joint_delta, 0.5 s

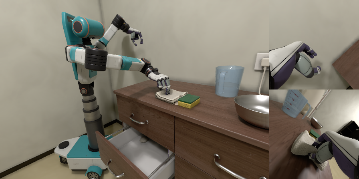R joints 91 52 -99 105 27 -94 107, 617 -333 847, 22 -26 -94, 61 -71 34, 11, tips 15 32 123, 24 58 122, 6 57 124, -8 31 78, -18 32 70. L joints 147 23 -104 118 88 -104 118, 466 70 1133, 21 15 -97, -79 -55 -26, 40, tips 15 -20 122, 23 -75 123, 7 -75 123, -8 -32 78, -18 -32 70. Torso joints 299. Camera 513 -1041 1097, -10 95 -30, 99 7 -8

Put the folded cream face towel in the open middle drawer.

R499499500500499501500489t501513495i499501500m500492496r500499497l501499498 L500501500501501499501499t500500500r499501499l500500500
